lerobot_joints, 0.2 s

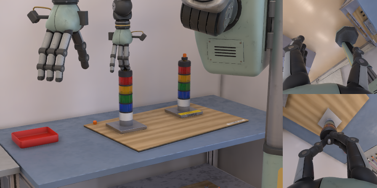R joints 116 43 -122 94 -75 18 38, 560 -302 268, -1 0 -100, -17 99 0, 15, tips 0 -18 144, 23 8 146, 0 15 147, -23 78 146. L joints 14 130 -6 127 -72 36 -144, 337 446 405, 0 0 -100, 0 -100 0, 126, tips 0 76 145, 23 -74 147, 0 -74 147, -23 -74 147. Torso joints 797. Base. Camera -246 1357 608, 39 -89 -24, -92 -40 0
{"right_j1.pos": 116.1, "right_j2.pos": 43.0, "right_j3.pos": -122.3, "right_j4.pos": 94.1, "right_j5.pos": -75.0, "right_j6.pos": 17.9, "right_j7.pos": 38.4, "right_grip.pos": 12, "right_thumb_x.pos": 0.0, "right_thumb_y.pos": -18.3, "right_thumb_z.pos": 144.4, "right_index_x.pos": 23.0, "right_index_y.pos": 8.3, "right_index_z.pos": 145.5, "right_middle_x.pos": 0.0, "right_middle_y.pos": 14.9, "right_middle_z.pos": 146.8, "right_ring_x.pos": -23.0, "right_ring_y.pos": 77.6, "right_ring_z.pos": 145.6, "left_j1.pos": 13.9, "left_j2.pos": 129.7, "left_j3.pos": -5.7, "left_j4.pos": 127.4, "left_j5.pos": -72.2, "left_j6.pos": 36.4, "left_j7.pos": -143.8, "left_grip.pos": 100, "left_thumb_x.pos": 0.0, "left_thumb_y.pos": 75.7, "left_thumb_z.pos": 144.9, "left_index_x.pos": 23.0, "left_index_y.pos": -74.1, "left_index_z.pos": 146.5, "left_middle_x.pos": 0.0, "left_middle_y.pos": -74.1, "left_middle_z.pos": 146.5, "left_ring_x.pos": -23.0, "left_ring_y.pos": -74.1, "left_ring_z.pos": 146.5, "t1.pos": 796.7, "forward.pos": 0.0, "left.pos": 0.0, "turn_left.pos": 0.0}

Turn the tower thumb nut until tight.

{"right_j1.pos": 115.8, "right_j2.pos": 42.8, "right_j3.pos": -122.1, "right_j4.pos": 93.8, "right_j5.pos": -75.1, "right_j6.pos": 17.9, "right_j7.pos": 40.8, "right_grip.pos": 0, "right_thumb_x.pos": 0.0, "right_thumb_y.pos": -3.5, "right_thumb_z.pos": 138.5, "right_index_x.pos": 23.0, "right_index_y.pos": 0.6, "right_index_z.pos": 142.1, "right_middle_x.pos": 0.0, "right_middle_y.pos": -1.2, "right_middle_z.pos": 139.8, "right_ring_x.pos": -23.0, "right_ring_y.pos": 78.1, "right_ring_z.pos": 144.8, "left_j1.pos": 13.7, "left_j2.pos": 129.7, "left_j3.pos": -5.6, "left_j4.pos": 127.3, "left_j5.pos": -72.2, "left_j6.pos": 36.4, "left_j7.pos": -143.8, "left_grip.pos": 100, "left_thumb_x.pos": 0.0, "left_thumb_y.pos": 75.7, "left_thumb_z.pos": 144.9, "left_index_x.pos": 23.0, "left_index_y.pos": -74.1, "left_index_z.pos": 146.5, "left_middle_x.pos": 0.0, "left_middle_y.pos": -74.1, "left_middle_z.pos": 146.5, "left_ring_x.pos": -23.0, "left_ring_y.pos": -74.1, "left_ring_z.pos": 146.5, "t1.pos": 796.6, "forward.pos": -0.1, "left.pos": 0.0, "turn_left.pos": 0.0}
